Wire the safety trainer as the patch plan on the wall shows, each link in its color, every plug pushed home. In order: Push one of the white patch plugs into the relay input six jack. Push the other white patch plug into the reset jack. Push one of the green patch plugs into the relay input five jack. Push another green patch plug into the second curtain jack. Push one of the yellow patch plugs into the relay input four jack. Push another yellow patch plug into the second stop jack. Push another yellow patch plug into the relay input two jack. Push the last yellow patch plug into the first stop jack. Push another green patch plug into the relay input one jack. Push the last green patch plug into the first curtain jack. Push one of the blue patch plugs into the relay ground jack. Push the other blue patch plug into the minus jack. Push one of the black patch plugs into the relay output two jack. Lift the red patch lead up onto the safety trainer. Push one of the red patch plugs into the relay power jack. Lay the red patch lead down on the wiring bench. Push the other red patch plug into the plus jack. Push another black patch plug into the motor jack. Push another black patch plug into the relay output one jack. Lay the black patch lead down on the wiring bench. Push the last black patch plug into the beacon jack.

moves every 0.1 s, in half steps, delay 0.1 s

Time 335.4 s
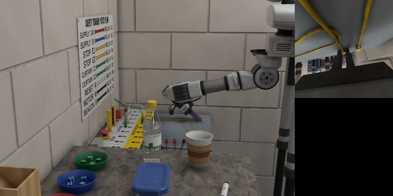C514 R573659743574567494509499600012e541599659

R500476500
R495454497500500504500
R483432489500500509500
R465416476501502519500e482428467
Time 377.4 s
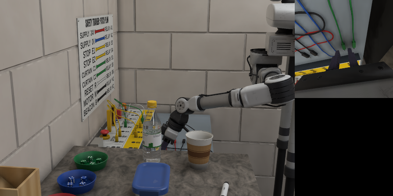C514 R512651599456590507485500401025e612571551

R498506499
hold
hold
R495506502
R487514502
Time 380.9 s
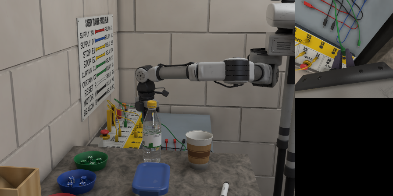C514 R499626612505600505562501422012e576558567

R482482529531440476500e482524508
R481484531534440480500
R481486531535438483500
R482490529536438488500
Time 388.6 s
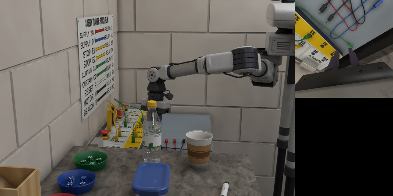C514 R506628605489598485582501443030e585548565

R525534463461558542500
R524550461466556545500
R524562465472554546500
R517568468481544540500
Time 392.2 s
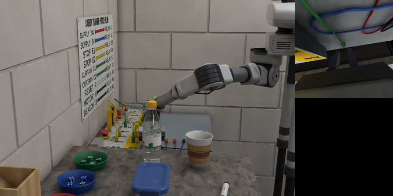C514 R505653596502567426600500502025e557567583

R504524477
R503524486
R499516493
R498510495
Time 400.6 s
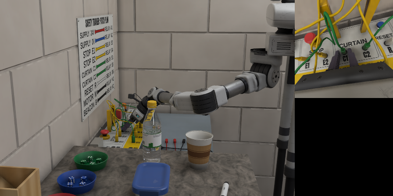C514 R470648672433573509513500599025e554591589

R514488499499500497500
R528476495
R541458488498500492500
R553444474498500483500e516454470
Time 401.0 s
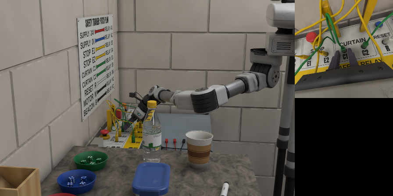C514 R473646672434574509513500599025e554590588

R564430453496498470500e524430461
R577428435495498456500e530424457
R588434423493498446500e534432459
R596450416493498437500e534444464
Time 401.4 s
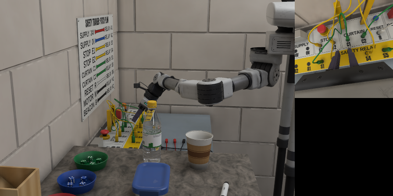C514 R485633663448585506512500599025e559578580

R600468409491498429500e532456470
R599482404491498424500
R601498403492498423500
R602506401493498425500e522496480
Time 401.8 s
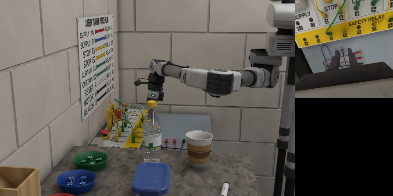C514 R505626646491600501511500599025e565570574

R602522401492498427500e523470483
R599534404493498430500e517440494
R593546410493498434500e508446502
R586556417493498442500e503470504
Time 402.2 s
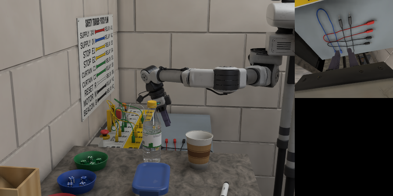C514 R525629626539592496510500599025e570564570

R579566427495498451500e501506498
R566570438496498461500e501530494
R553564454498500471500e502540492
R537554470498500483500e500534496
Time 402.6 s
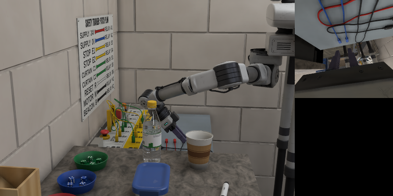C514 R541642611568573494509500600025e571564570

R522542485498500492500
R512528495499500497500
R504514500
hold
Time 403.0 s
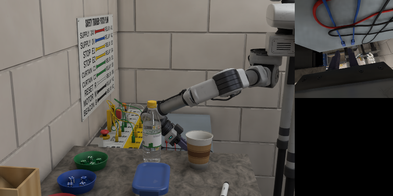C514 R546651607574567494509500600025e571569569

hold
R509508500500498500500
R521516500500496500500
R529524498500494500500
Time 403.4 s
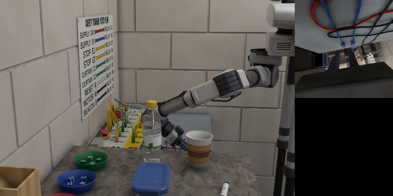C514 R548652607574567494508500600025e571570569

R527526497
R522526498500496500500
R515524501
R509518500
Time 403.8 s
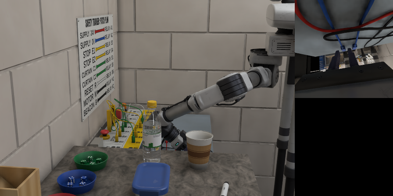C514 R553657607574567496505500600025e574573566

R505510498
R501504498
hold
hold
hold
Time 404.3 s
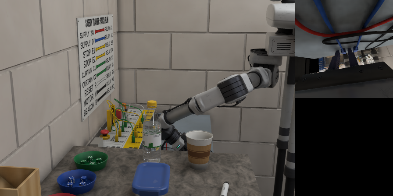C514 R554659607574567497505500600025e575574566

R500500500500500500475
hold
hold
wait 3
R500492500
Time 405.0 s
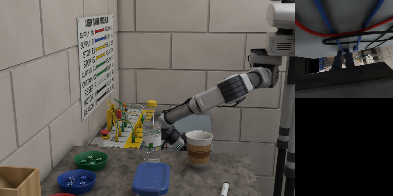C514 R554659607575567497505500600012e575574566

R500476500
R501452503501500503500e509460496
R504430509502498505500
R510406519499492513500
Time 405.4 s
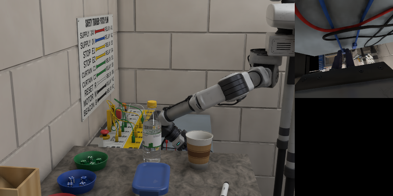C514 R554655607574567497505500600012e576571565

R519386528499484522500
R524374539499480531500e585396478
R528372545500478534500e593398485
R528372552498478533500e594432483
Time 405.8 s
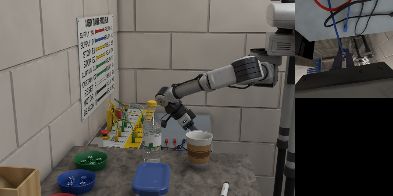C514 R557633612563578502496501600012e588554562

R526372553498478533500e587472479
R521372553495478534500e573484483
R515370552493476533500e555482491
R504370550492476535500e537470504
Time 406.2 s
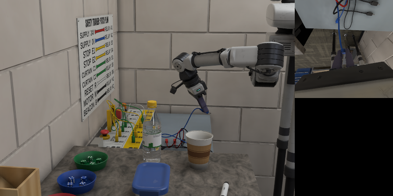C514 R562607622541591507481501598012e605544558

R487368548491478534500e507474508
R457392529489478533500e475490509
R414436503488476534500e460498510
R382492478488476534500e466494511
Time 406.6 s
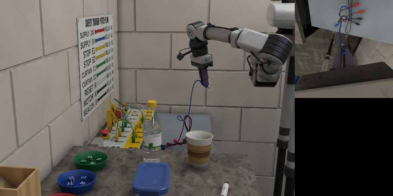C514 R560582631517598505466501594012e607539560

R372536464484476537500
R376566455481476535500e464526499
R382578453480476537500e457544495
R384586454479478534500
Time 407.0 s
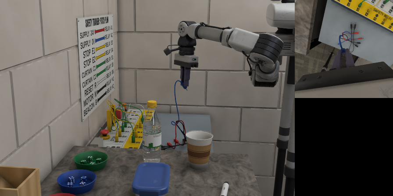C514 R536586625494600495450501587012e600540561

R384588454476478535500
R386590454475478532500
R389592453475476532500
R393596455475476529500e431528526
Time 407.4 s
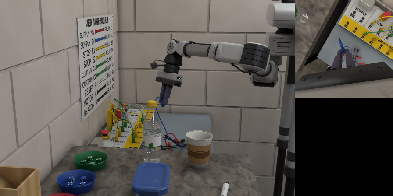C514 R513604616474594478437501577012e590546563

R395600458473478528500e422536535
R400600461472480526500e420546538
R407600462473482524500e420558543
R423592467480486519500e433558539
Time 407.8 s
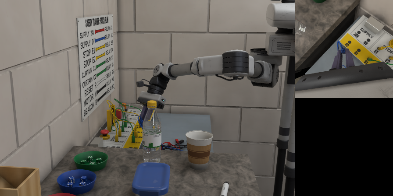C514 R492623607463582457425501566012e575553569

R446584477490492510500
R470568488
R486550497
R496530500
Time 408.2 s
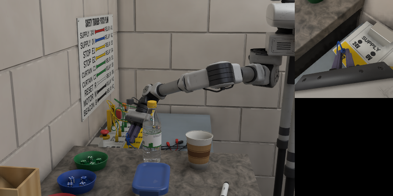C514 R480640602460575447421500561012e565564575

R500514500
hold
hold
hold
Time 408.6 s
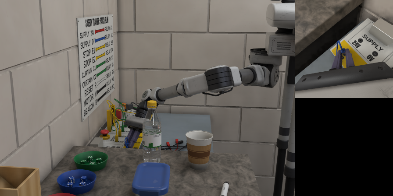C514 R480643602459575447421500561012e564567575

hold
R499502502
R499504502
R501508503
R502512501
R500512500
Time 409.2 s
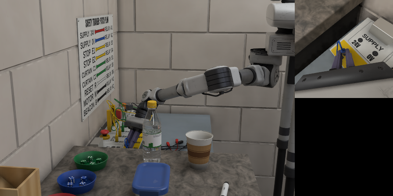C514 R480644603459575447421500561012e564567575

R498512499e495500504
R500512500
R500514500
R500516500500500500500
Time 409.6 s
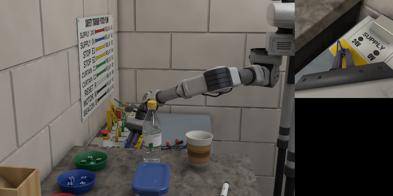C514 R480646603459574447421500561012e563568576

R500516500
R498520499
R498522499
R498522499
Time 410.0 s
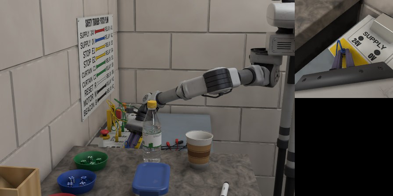C514 R480648603459574447421500561012e563569576

R498524499
R499530497
R498504499500500500500
R498504499501500498500
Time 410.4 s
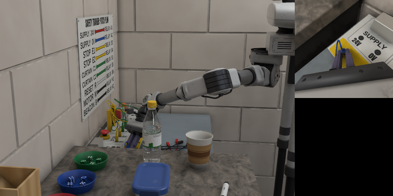C514 R480648603458573446421500561012e563570576

hold
hold
hold
hold
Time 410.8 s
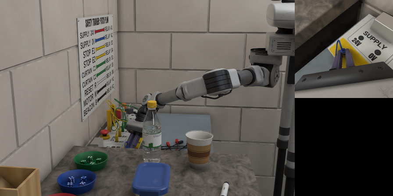C514 R480648603459574446421500561012e563570576

R500502500
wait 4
R500500500
hold
hold
hold
R500500500500500500514
R500500500500500500513
hold
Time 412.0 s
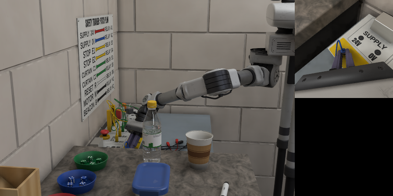C514 R480648603459574446421500561012e563570576

hold
R503496504
R509486512501500498500
R521472520505504496500
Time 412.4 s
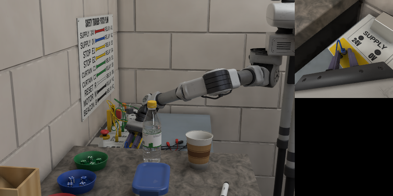C514 R480648603459574446421500561025e563570576

R537456527511510492500
R553448532520520484500e546458466
R570450530532534467500
R583460523538546455500
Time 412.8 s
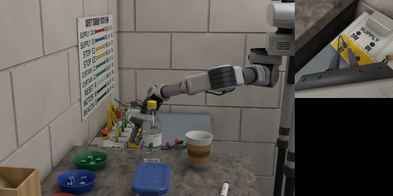C514 R487640608460580455425500566025e568564572

R590472520542550448500
R589484521538552443500
R586494522534552439500
R586502522528552436500
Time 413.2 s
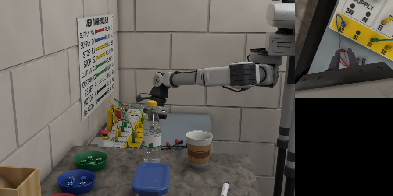C514 R504634612481598488451501587025e583561562

R586508522522552435500e476520510
R588514523516552433500e459520521
R589518524508552431500e443520533
R589526524502552430500e433516543
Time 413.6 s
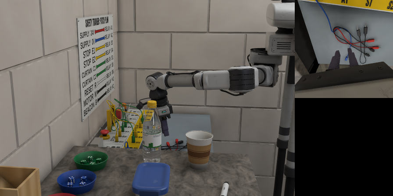C514 R521635617524597503486501599025e580565563

R590536522496550432500e426492555
R587546520494544440500e422478567
R572552514493534455500e433480564
R551550507493522471500e452502546
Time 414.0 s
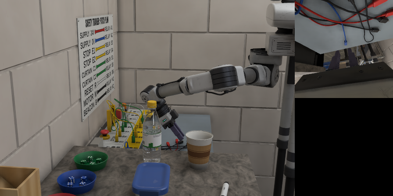C514 R540642621563577487520500598025e566565574

R530540500496512486500e477514521
R515528497498504495500
hold
hold
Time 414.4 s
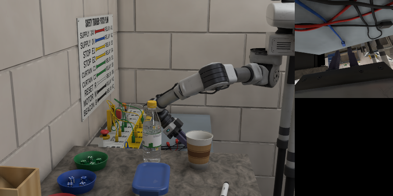C514 R547650622571567477531500595025e560566579

hold
R511510497
R522520494500498500500
R529526493
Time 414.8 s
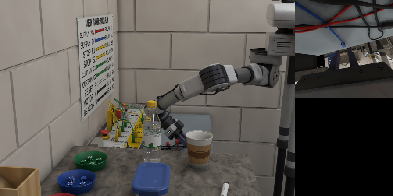C514 R549652621571567478530500595025e560566579

R526526494499498502500
R521526495
R514524496500498500500
R508516498
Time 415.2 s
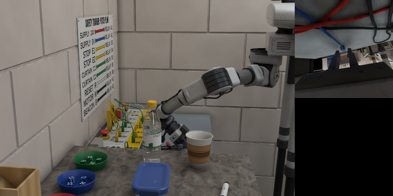C514 R553657620571567478529500596025e563569576

R503510499
hold
hold
hold
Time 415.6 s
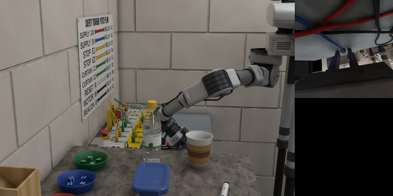C514 R554659620571567479529500596025e563571576

R500500500500500500475
hold
hold
hold
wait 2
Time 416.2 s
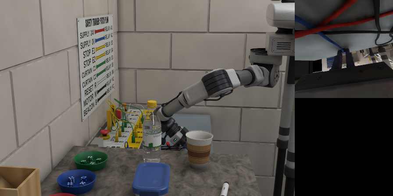C514 R554659620571567479529500596012e563571576

R500492500
R501476498
R505458491501500503500e515464490
R513444480502500505500e529450480
R525446454504498514500e566436454
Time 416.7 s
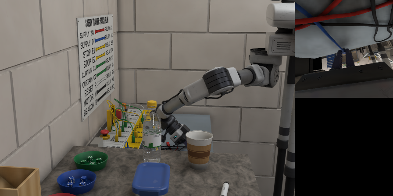C514 R554655620571567479529500596012e564567575

R534456421508496527500e614428430
R528458399511496538500e645422427
R509446396513496543500e661438435
R471438416513496543500e642470450
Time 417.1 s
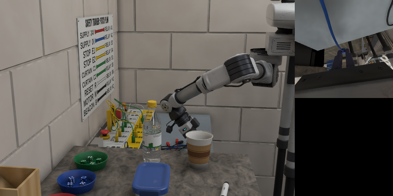C514 R560645606558580484527500596012e584553563

R427440442512494545500
R388454475511494547500
R367472505510496549500
R361486529511496551500e479522500
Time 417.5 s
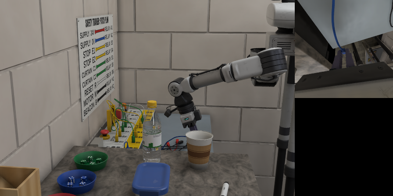C514 R547633593531595493523500597012e605549556

R361494540511494551500e472524501
R363496546512494552500e470528502
R363496550511494554500e467534502
R364498553510496553500e460538506
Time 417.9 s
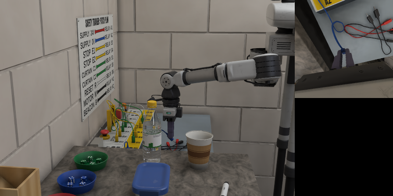C514 R520631599497600501520500598012e600554557

R364502557510496553500e454542509
R364506557510494553500e450546512
R364510556510494553500e446554516
R370514554507496550500e440562522
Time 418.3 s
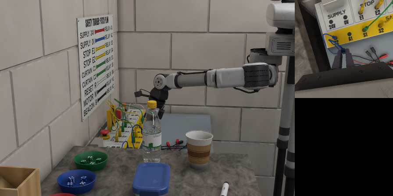C514 R493631610461592506516500599012e591562558

R375520552507496545500e440568526
R397530546505496532500
R430544532504498518500
R462548520
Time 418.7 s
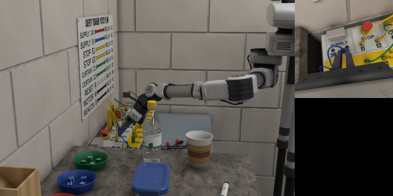C514 R468634619436576509513500599012e579574563

R485544510
R497530505
hold
hold
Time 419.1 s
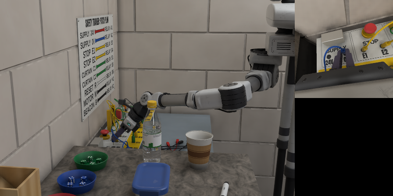C514 R463642621434574509513500599012e575581566

hold
R499502502
hold
R499506502
R499508502
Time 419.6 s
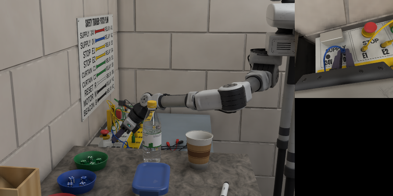C514 R463643622434574509513500599012e575582566

R497512501e496498503
R498512499e496498503
R498512499e499506502
R498516499e499512502
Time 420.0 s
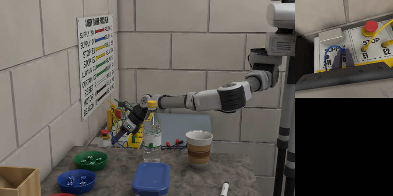C514 R463644622434574509513500599012e575582566

R498516499
R499516502
R499516502
R499520502
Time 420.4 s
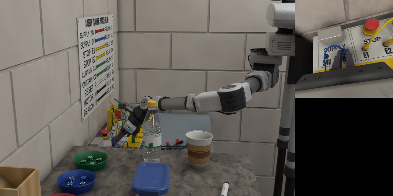C514 R463646622434574509513500599012e575583566

R499524502
R497524501
R498524499
R498530499
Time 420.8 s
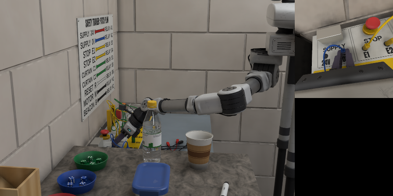C514 R463648622433574509513500599012e575585567

R497532501
R497504501499500497500
hold
hold
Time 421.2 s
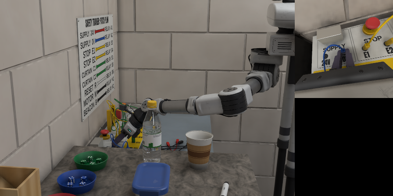C514 R463648622432573509513500599012e575586566

hold
hold
hold
R500502500
